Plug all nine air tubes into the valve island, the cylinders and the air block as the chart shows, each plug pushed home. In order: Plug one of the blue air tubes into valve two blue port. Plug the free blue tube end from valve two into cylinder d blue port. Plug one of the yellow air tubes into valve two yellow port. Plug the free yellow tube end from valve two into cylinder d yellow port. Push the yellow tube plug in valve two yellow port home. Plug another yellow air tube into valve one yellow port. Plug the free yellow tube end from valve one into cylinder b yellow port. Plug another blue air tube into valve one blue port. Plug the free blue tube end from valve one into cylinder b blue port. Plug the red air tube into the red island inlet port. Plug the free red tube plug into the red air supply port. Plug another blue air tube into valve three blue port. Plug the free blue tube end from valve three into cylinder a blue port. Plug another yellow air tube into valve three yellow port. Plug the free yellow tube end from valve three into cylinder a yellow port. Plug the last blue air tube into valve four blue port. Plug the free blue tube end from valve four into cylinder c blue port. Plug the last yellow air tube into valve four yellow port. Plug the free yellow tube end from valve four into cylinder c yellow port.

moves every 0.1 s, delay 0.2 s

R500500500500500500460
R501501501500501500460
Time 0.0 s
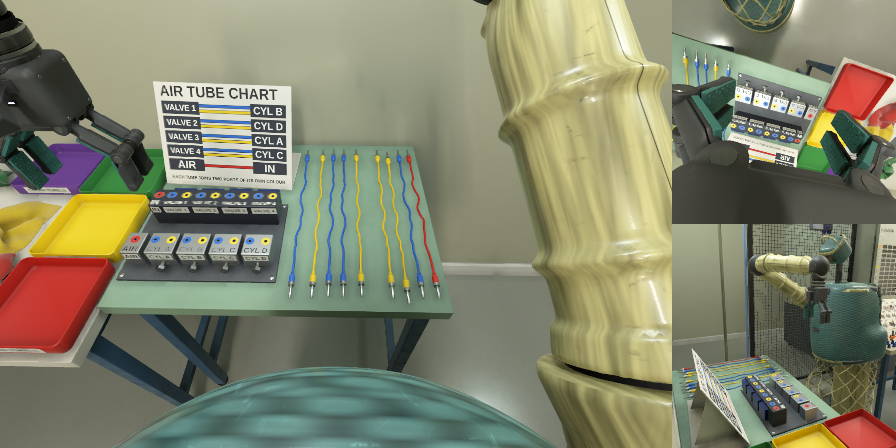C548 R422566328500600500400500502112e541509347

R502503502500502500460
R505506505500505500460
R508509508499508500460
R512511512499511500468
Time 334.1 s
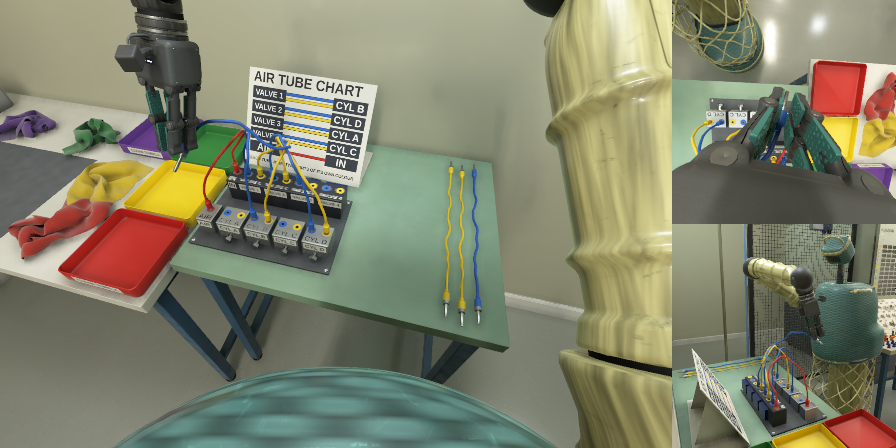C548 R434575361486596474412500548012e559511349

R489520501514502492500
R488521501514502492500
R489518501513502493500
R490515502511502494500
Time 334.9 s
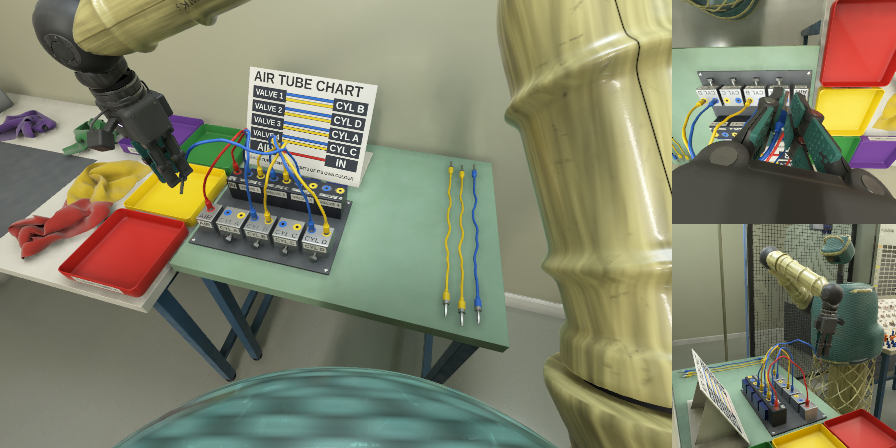C548 R425591362507599510416500554012e535498339

hold
hold
hold
hold
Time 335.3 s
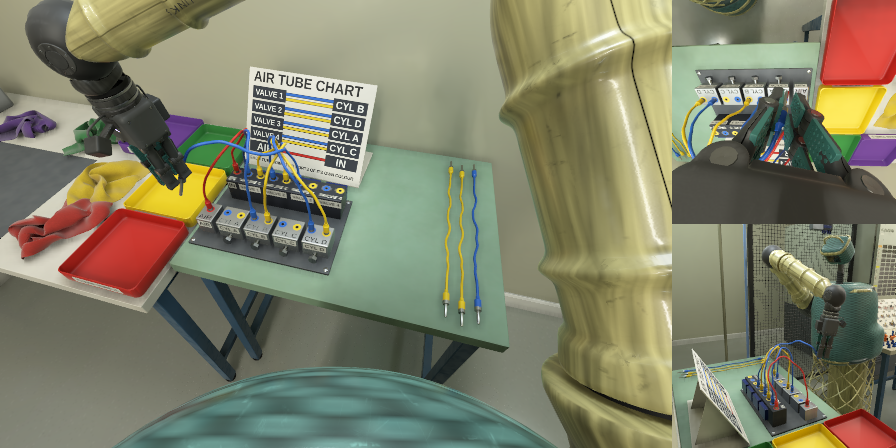C548 R425592362508599512416500554012e533497338

R500502501501500499500
R500506503503499498500
R501512505506499496500
R502518507508499495500
R502523508510498494500
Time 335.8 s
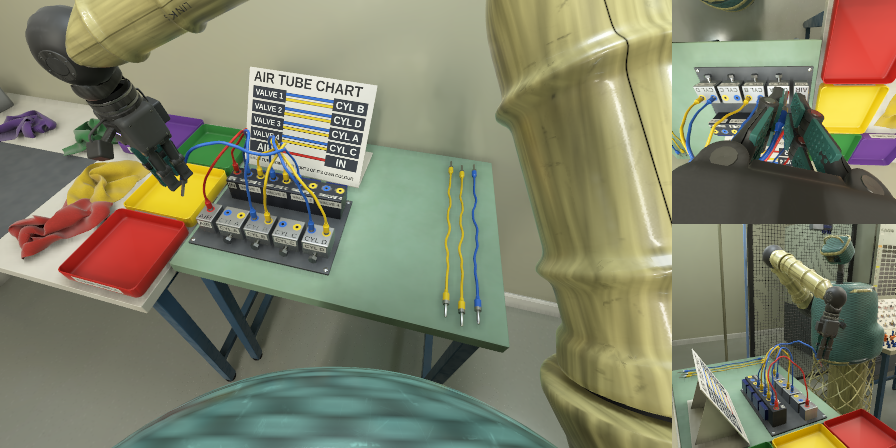C548 R425594363509598515416500554012e532497337

R502525508511498493500
R503527509512499492500
R502528509512499493500
R502529510512499493500
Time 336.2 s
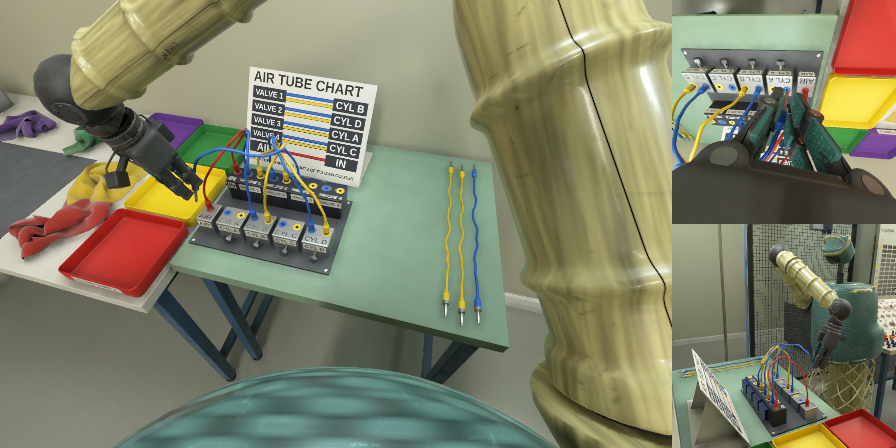C548 R426604367518594529415500552012e523496334

R504530511512499493500e478518505
R504530513510499494500e490531519
R504529516509500495500e497536524
R505521518506500496500e503534523
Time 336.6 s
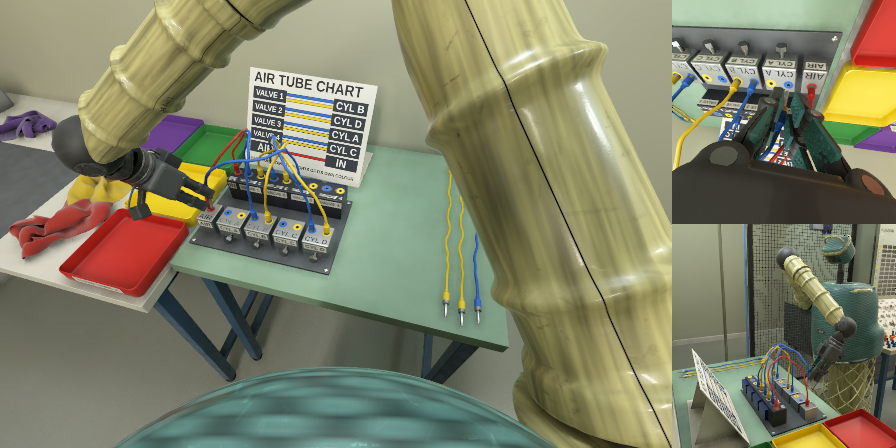C548 R427618372527585545414500551012e512500333

R505514517504500498500e509529521
R504510512e510522516
R503509505e506516511
R501505500
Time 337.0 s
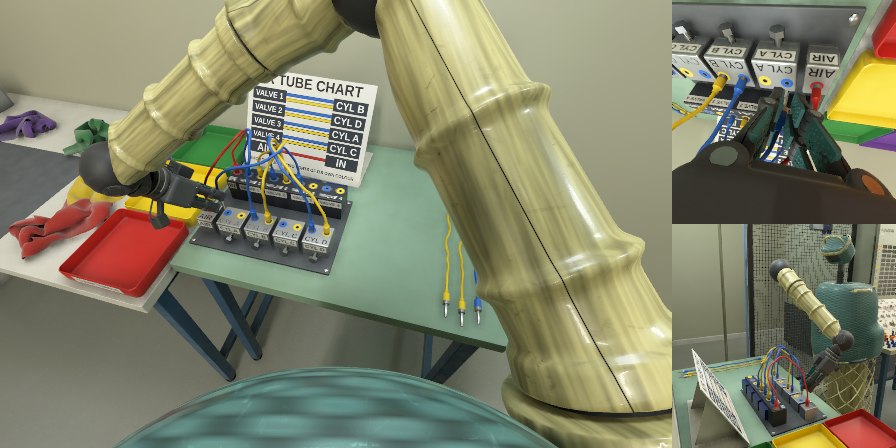C548 R429626379531580552414500552012e513515343

hold
hold
R500501500
hold
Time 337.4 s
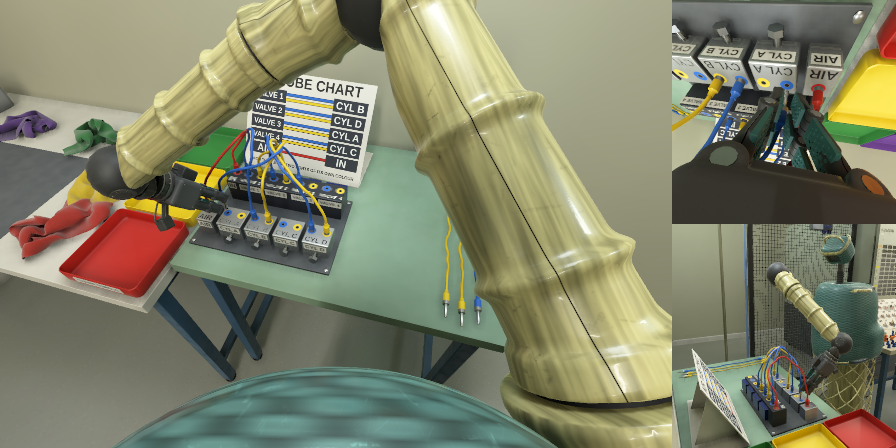C548 R430628380531580552414500551012e514519346

hold
hold
R500500499
R500501499499500500500
R500501498498500501500
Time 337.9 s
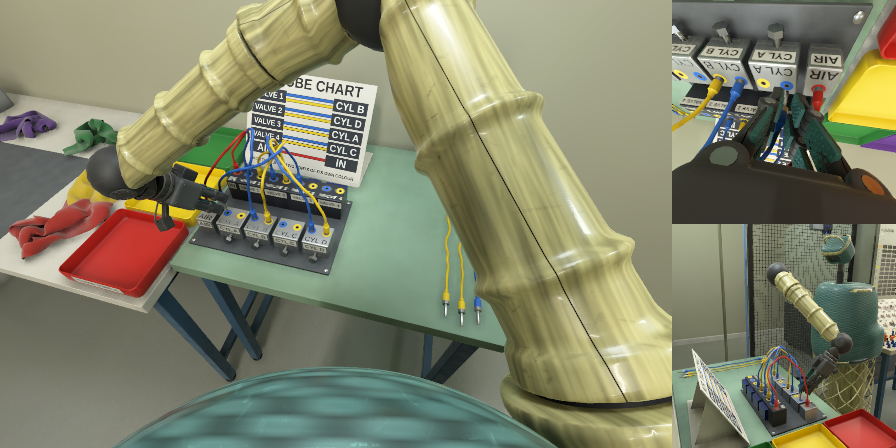C548 R430628380531580552414500551012e514519346

R500502497498499501500
hold
R500501499499500500500
hold
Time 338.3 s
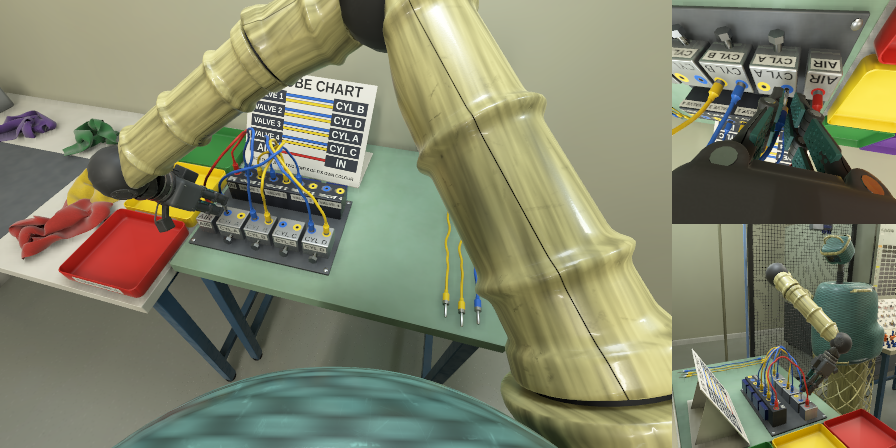C548 R430629379530581550414500551012e515519346

hold
R500501500
hold
R500502499
R500503499
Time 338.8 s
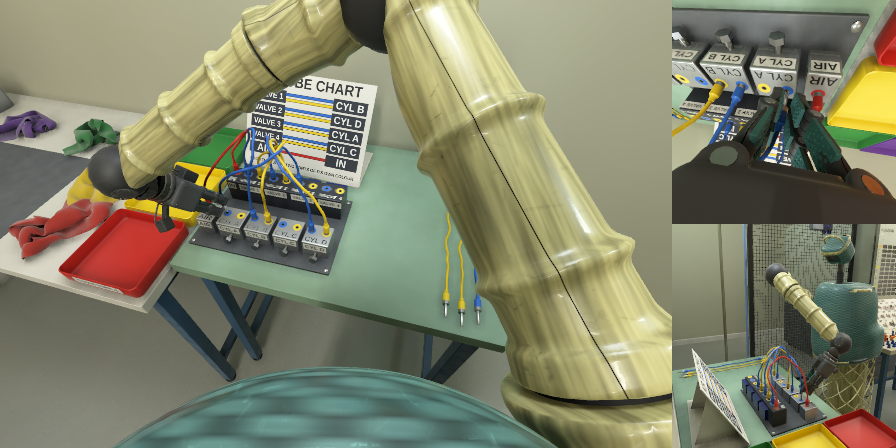C548 R430629378530581550414500551012e515520346

R500504500
R499505500
R499506499
R499506499
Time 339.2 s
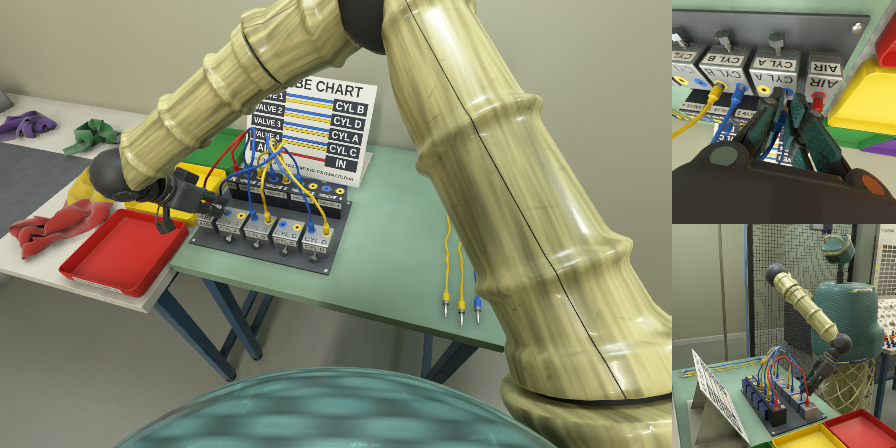C548 R430630379530581550414500551012e515520346

R499505499
R499504500
R499505500
R500507499
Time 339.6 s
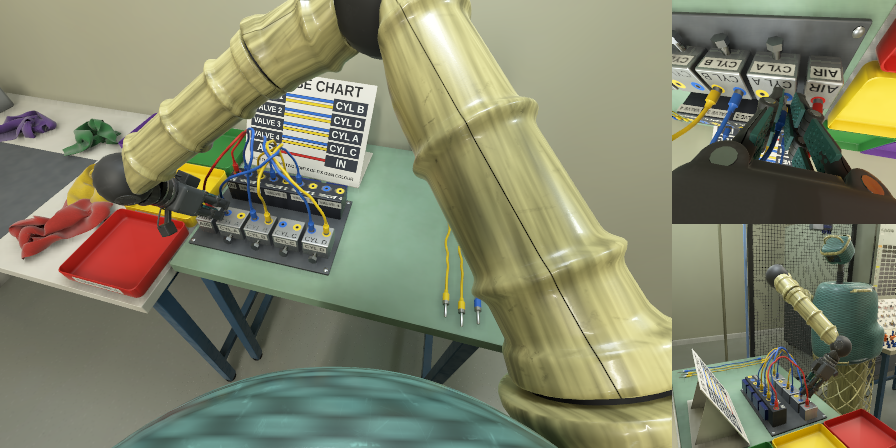C548 R430632378530581550414500551012e514521347

hold
hold
hold
R500500500500500500500
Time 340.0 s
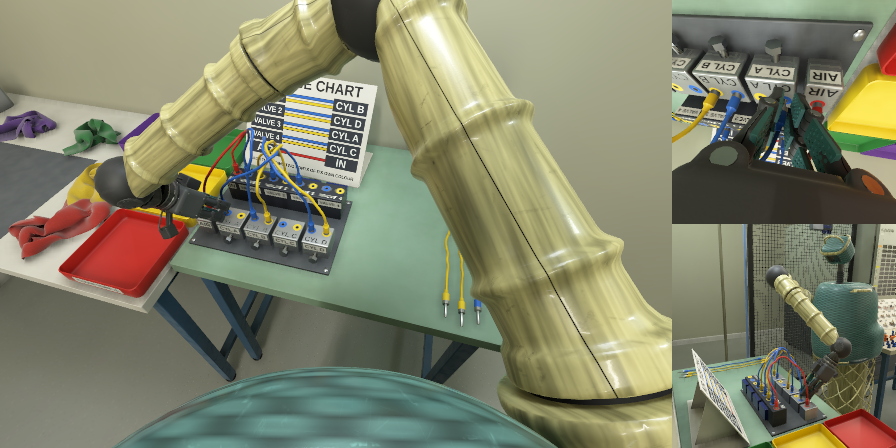C548 R430634378530581550414500551012e513522347

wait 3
R500500499497500502515
R501500499494500503505
R501500499492500505500
R501499501491500506500
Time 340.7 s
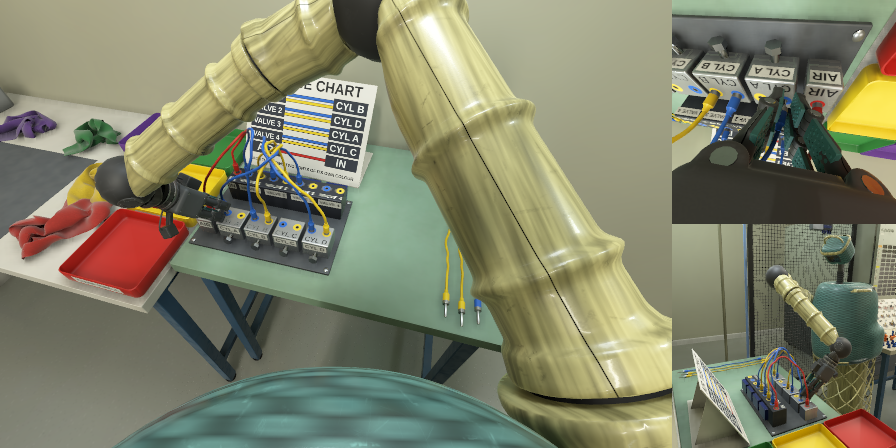C548 R430634378529582549414500551015e515522348

R501498501490500506500
R500498501490500506500
R500499501490500506500
R501499502490500506500
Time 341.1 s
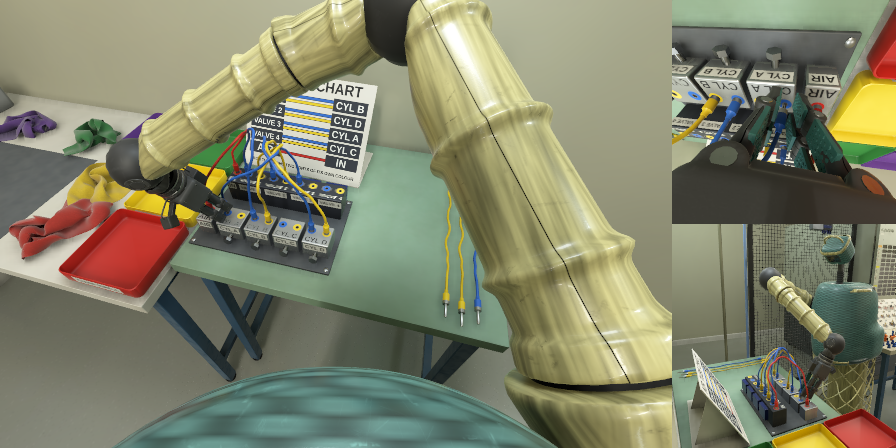C548 R430633378523590538414500551017e523525352

R501499501489500507500
R500499501490500507500
R500500501492500505500
R501500500494500503500
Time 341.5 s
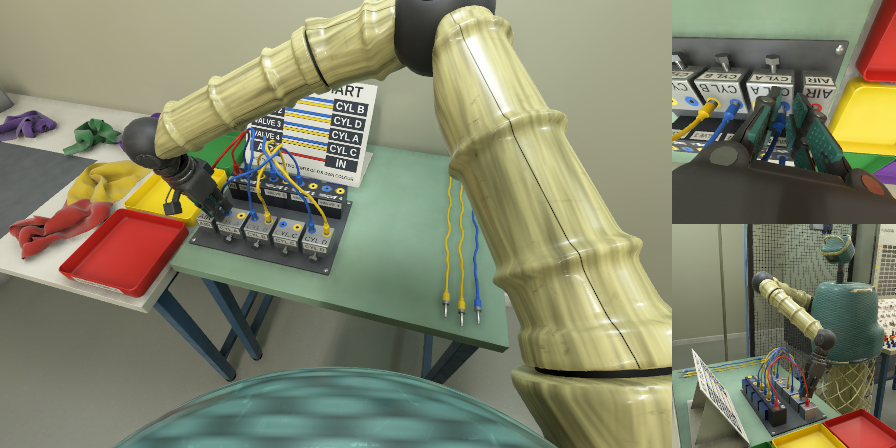C548 R430633379514596523414500551017e533531356

hold
hold
hold
R499500500500500500482
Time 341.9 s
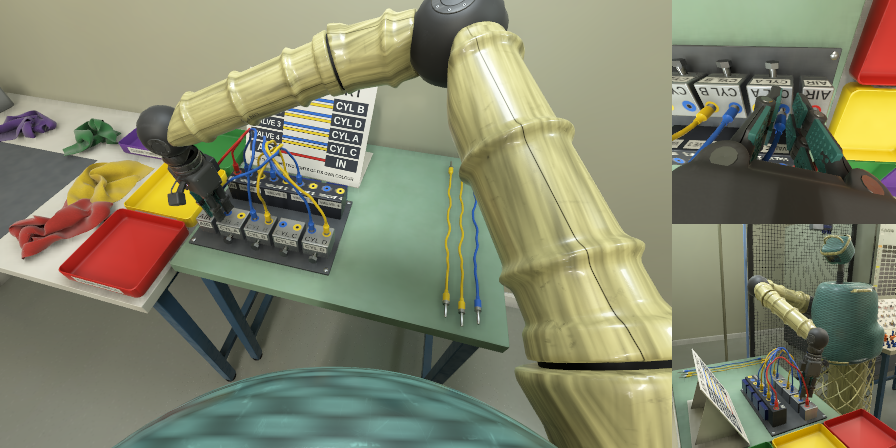C548 R430633379508599514414500551017e538535358

hold
hold
hold
hold
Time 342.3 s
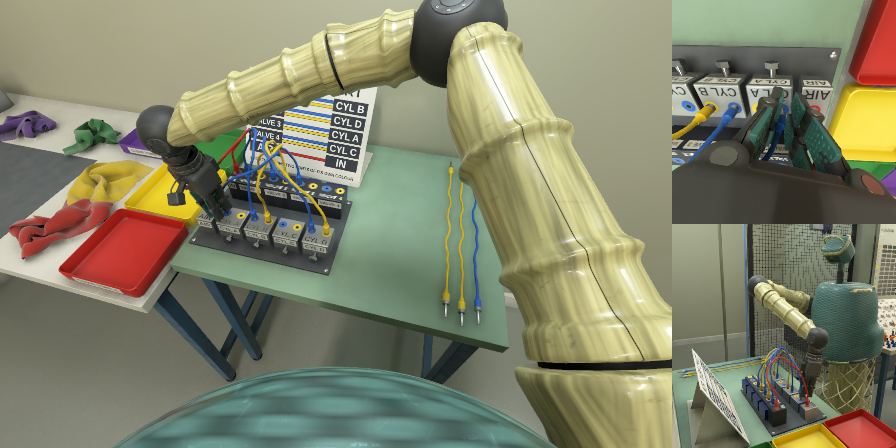C548 R430633379508599514414500551013e538535358

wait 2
R500502500
R500503500
R500506500
R500508500
R501509500
R501510500
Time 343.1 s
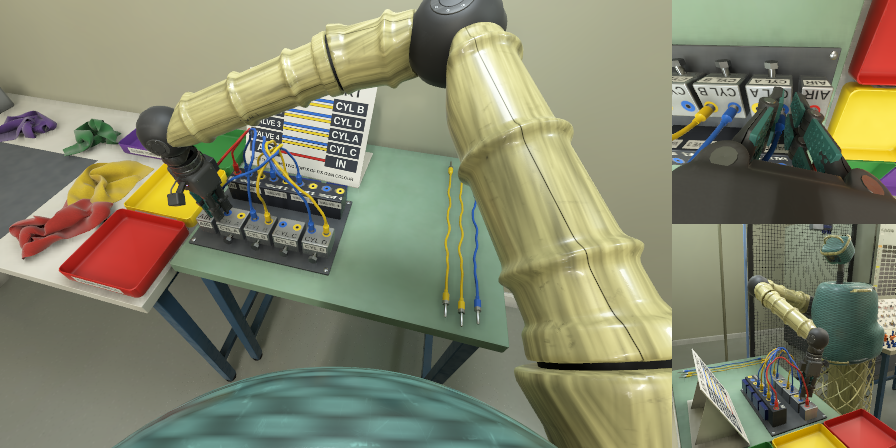C548 R430633379508599515414500551012e537535358

R501511500
R501512500
R501513500499501500500
R501512500
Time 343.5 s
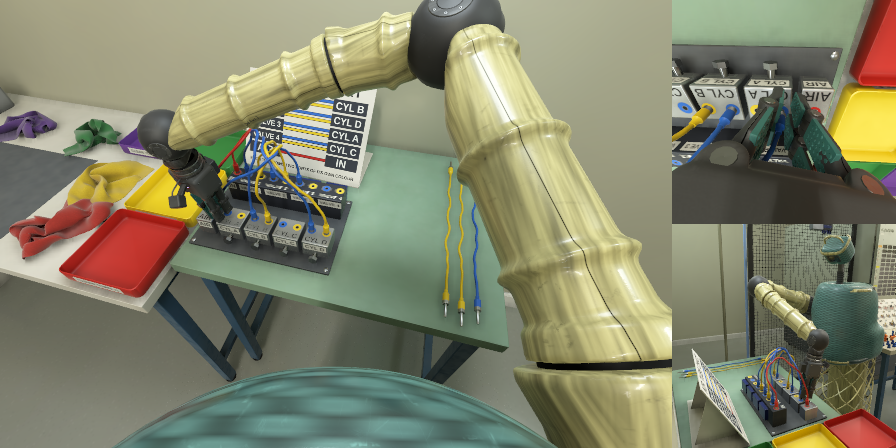C548 R430635379508598515414499551012e537536359

R501510500
R501509500
hold
hold
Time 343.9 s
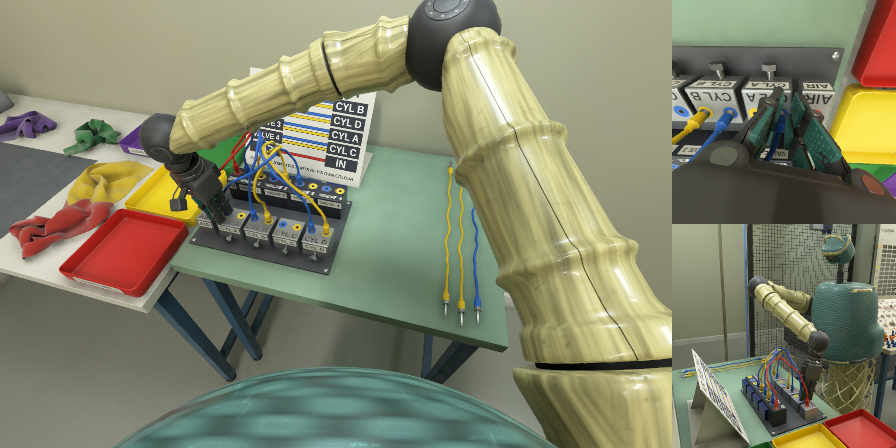C548 R430636379509598516414499552012e536536359

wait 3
R501506500
R502503500
R502499500
R501497500
R501496500
R501496500500500499500
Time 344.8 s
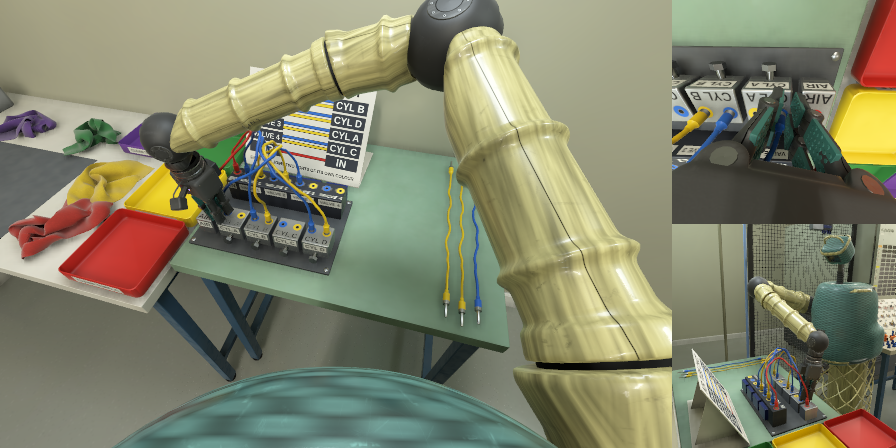C548 R430636379508599515414499551012e537536358

hold
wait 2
R501497500501500499514
R501497500501500499511
hold
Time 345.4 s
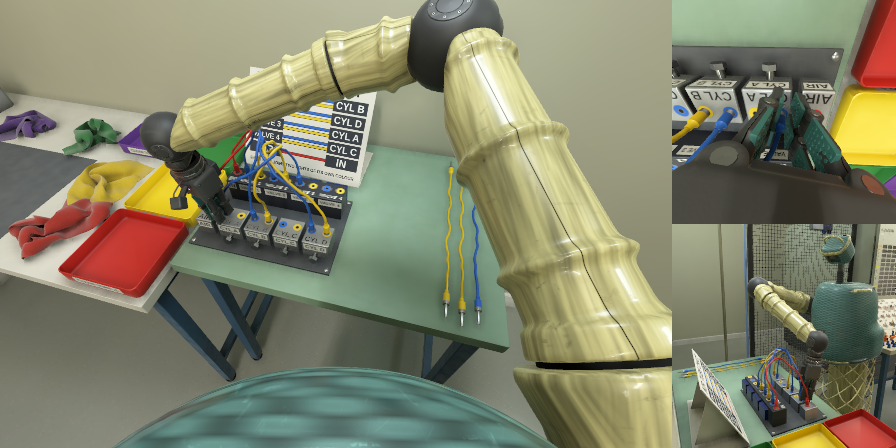C548 R430636379508599514414500551012e537536359

hold
hold
hold
hold
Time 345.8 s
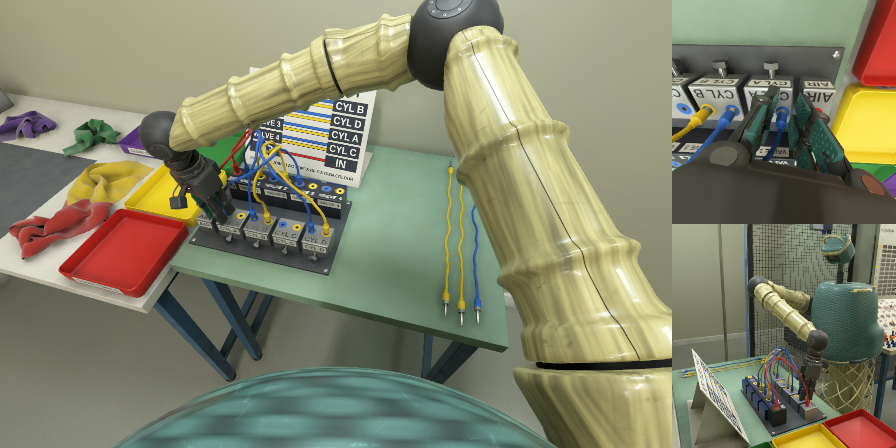C548 R430635379509598515414500551023e537536358

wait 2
R499497498
R499491496
R496484493499500501500
R493478489498500501500
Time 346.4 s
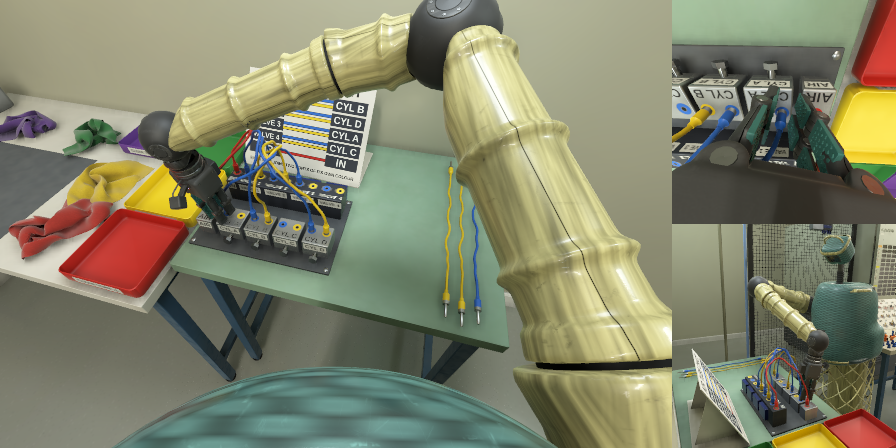C548 R430635379509598515414500551023e537535358

R491475482497500501500
R490476475497501502500
R493481469498502502500
R497486464498502501500
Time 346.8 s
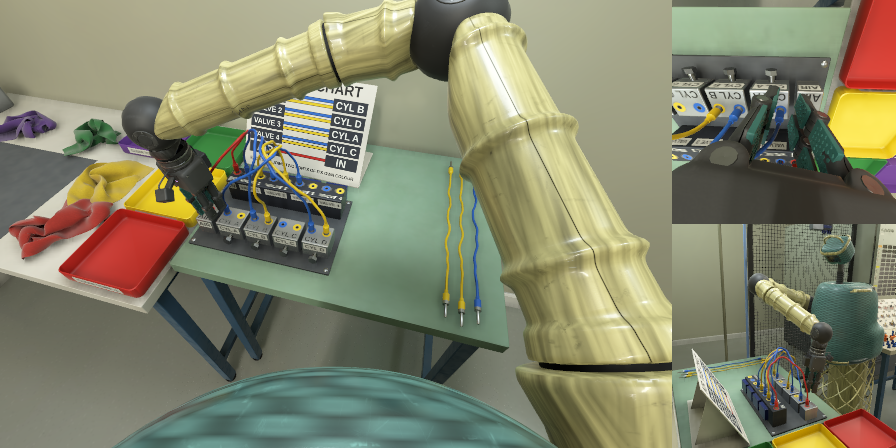C548 R427626374508599512414500551023e537531357

R499490463498503501500
R502490465498505501500
R511490468497507501500
R521492474497508501500
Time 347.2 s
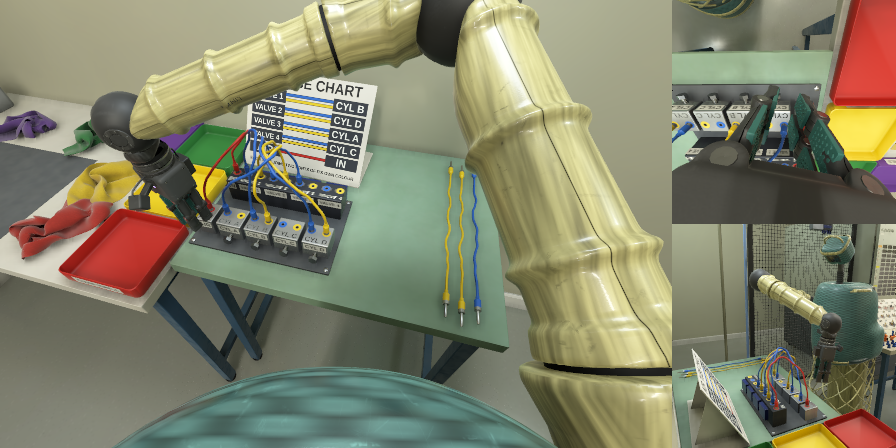C548 R426619359505599510416499554023e537526355

R530495483497510502500
R534497490497511502500
R536497493497512501500
R537496492498512501500
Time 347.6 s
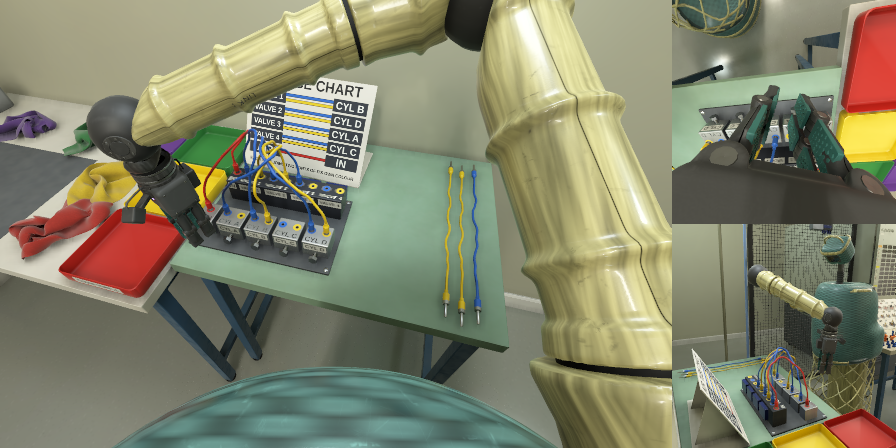C548 R434616348504600506423499564023e545521354

R537497491498511501500
R537497492498511501500
R537498493499511501500
R537498493499511501500
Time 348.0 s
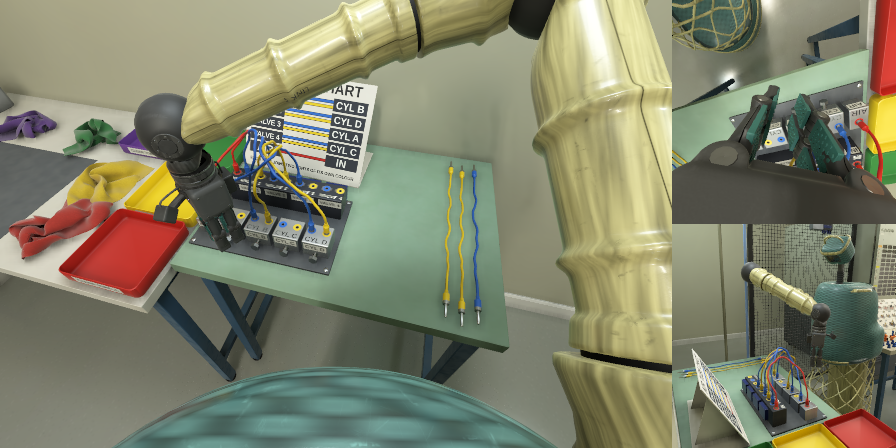C548 R449615344502600503435499576023e562518353

R536498493498512501500
R535498494498512501500
R536499495499512501500
R536499495499512501500
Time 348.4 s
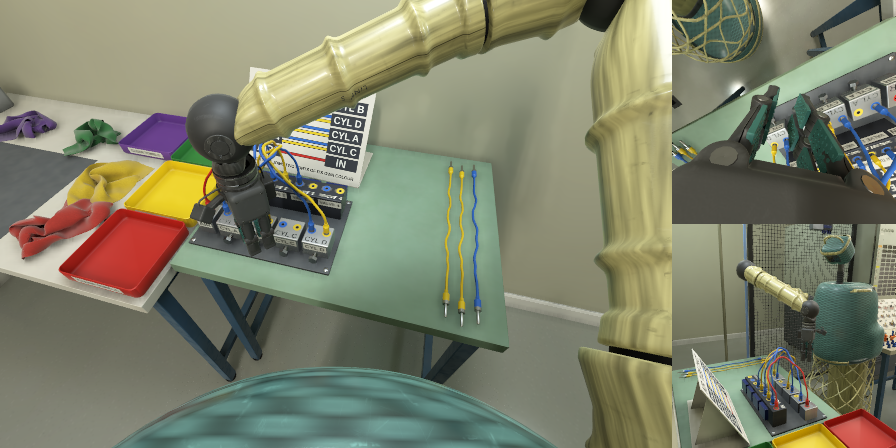C548 R466614341500600501450499586023e578515350

R536499495499513502500
R536499495499513502500
R537499496499514502500
R538498497499514503500
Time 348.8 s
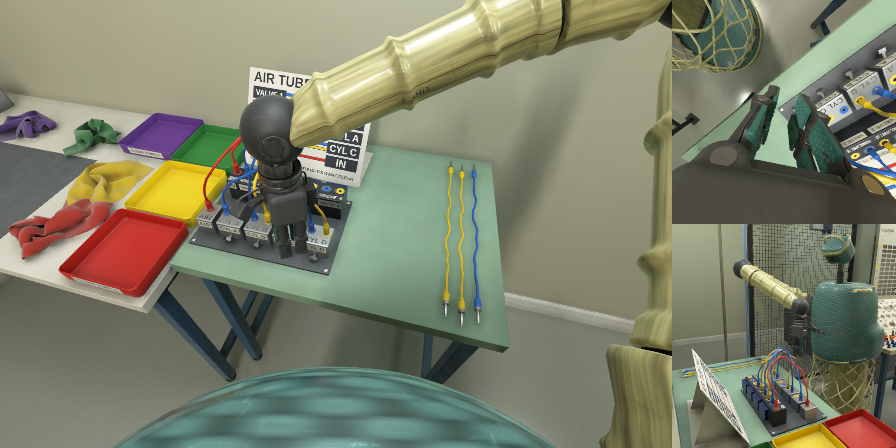C548 R482613339497600500467499594023e596514344

R539499499499514503500
R539501501499513503500
R539502503499513503500
R540500506500513503500
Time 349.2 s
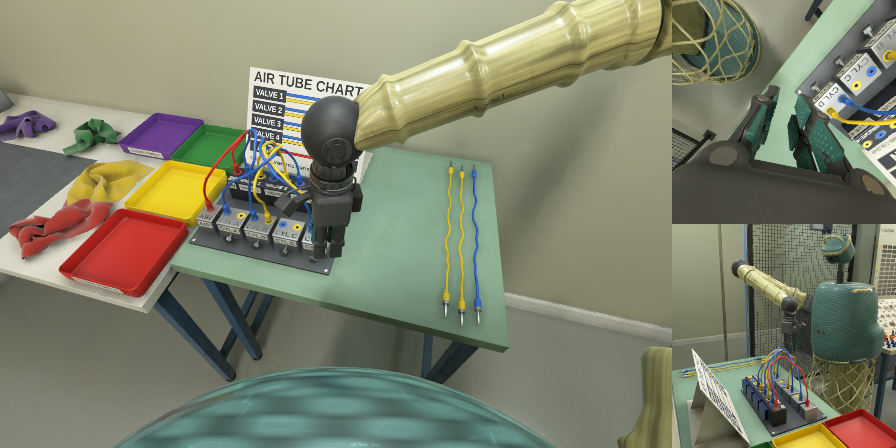C548 R498613337492600500488499599023e616514335

R541499508500513503500
R541499510500513503500
R539500511500513503500
R537500511501513503500e538518468
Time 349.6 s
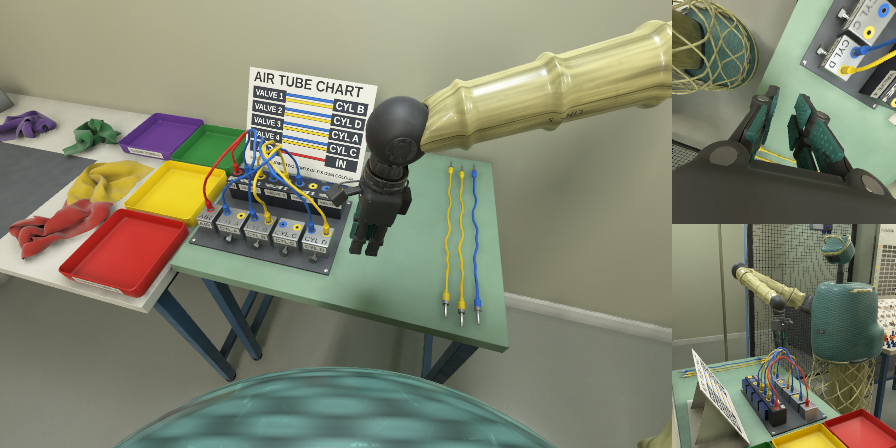C548 R516613340487599501508500600023e637519322

R537500512501513503500
R538501514501513503500
R538501515501514503500
R537500516502514503500
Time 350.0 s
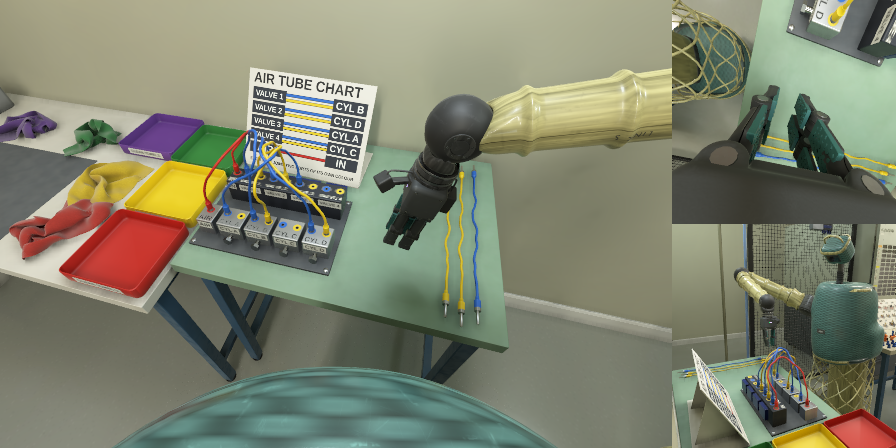C548 R533614345482598505527500596023e655527307

R536500518502514503500
R535499519502515503500
R532499519503515503500e519521472
R528499519504514504500
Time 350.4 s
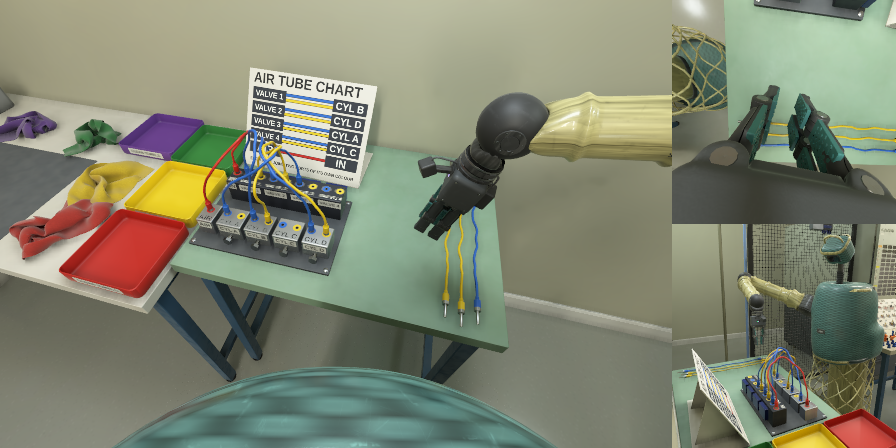C548 R550614352478597511547501588023e667536291

R524500521504514504500
R521500523504514503500
R516501524504514503500
R511500524504514503500
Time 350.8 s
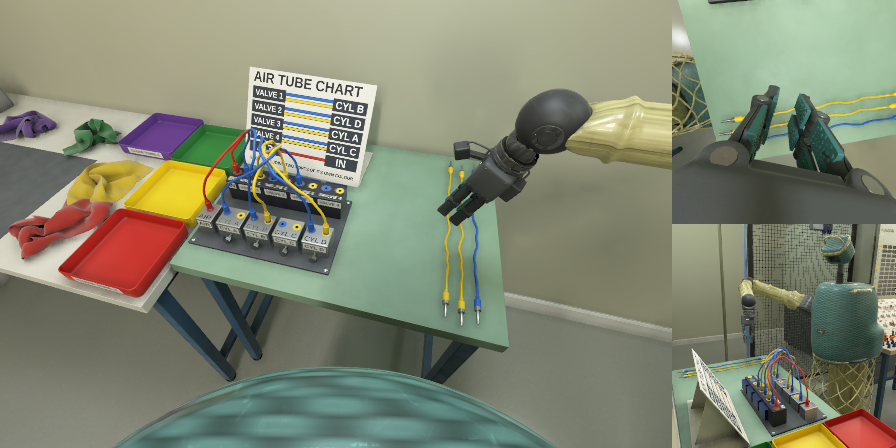C548 R563613361475595521565500576023e674544280

R509501524505514504500
R508502525506514504500
R508504525506514503500
R508505525506514503500
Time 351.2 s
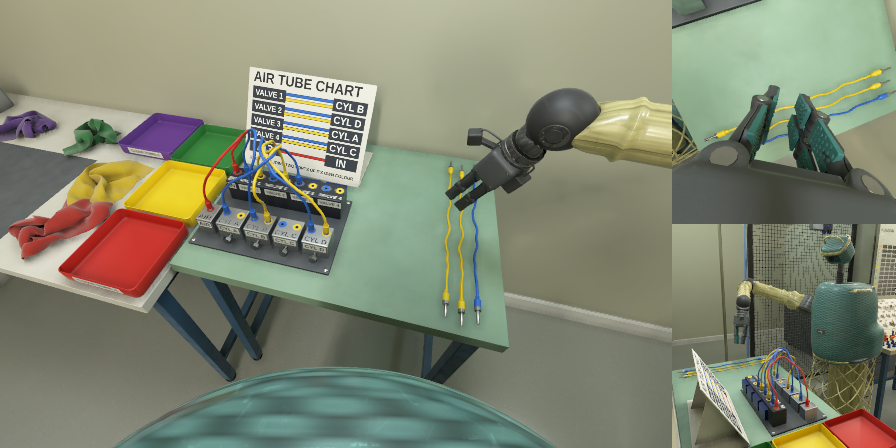C548 R569614372476592531580500560023e676546279

R508506525507514503500
R508506524508514503500
R508506524508514503500
R507507525508513502500
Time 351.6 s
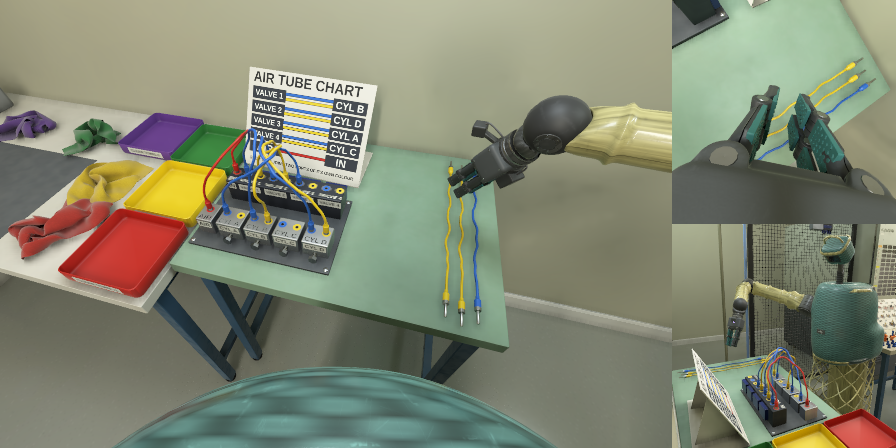C548 R573616383479587544591500542023e675547280

R507508527508513501500
R507510529508513502500e495506516
R508511529508513501500
R509513529509513501500
